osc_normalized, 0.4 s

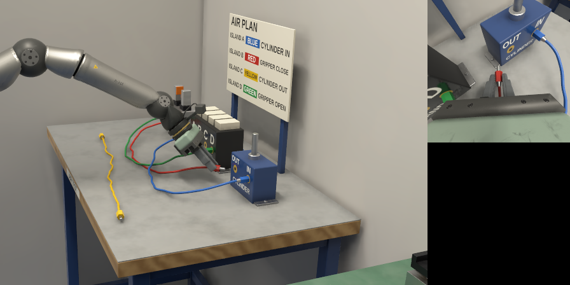R 837 -155 52, 57 -38 -73, -55 -83 0, 15. Camera 215 -1572 626, 38 87 -31, 92 -39 3

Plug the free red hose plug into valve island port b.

[-0.168, 0.440, 0.210, 0.018, 0.012, 0.358, 1.00]
